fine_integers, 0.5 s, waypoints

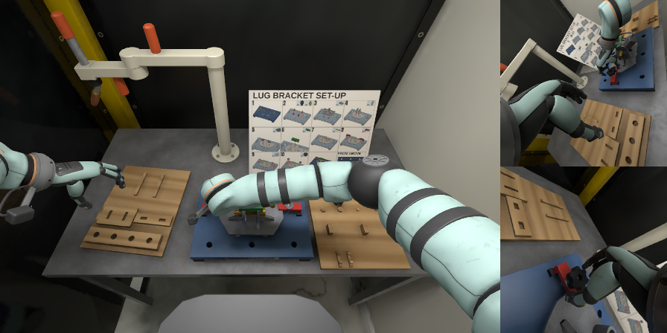R 421 108 99, 1 -1 -100, 91 41 0, 35, tips 12 7 104, 13 72 105, 5 37 63. L 347 317 262, -1 -1 -100, -77 64 0, 60, tips 13 -3 104, 20 -75 105, 5 -76 105. Base. Head 0 50. Camera 83 2 689, 62 0 -78, 0 -100 0
42105,10820,9900,16997,26280,-62,3465,1234,711,10413,1270,7195,10509,499,3678,6250,34671,31742,26216,13261,-28380,66,5956,1252,-334,10448,1969,-7549,10546,532,-7551,10542,0,0,0,16,8714

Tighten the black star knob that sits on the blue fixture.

42046,10791,9939,4257,31116,-94,3454,1233,742,10413,1272,7178,10509,500,3678,6259,34683,31775,26214,13268,-28379,63,5975,1253,-303,10446,1965,-7570,10544,540,-7501,10542,-8,1,0,13,8715
